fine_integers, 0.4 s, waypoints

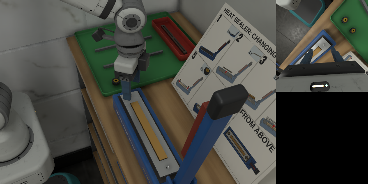R 423 -123 121, 0 -1 -100, 72 70 -1, 63. Base. Camera 157 -687 717, 32 63 -70, 89 -46 -1
42261,-12314,12089,-12223,-28925,113,6331,0,0,0

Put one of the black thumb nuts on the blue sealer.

43119,-4674,12011,-306,-31387,-32,6331,8,-1,-1
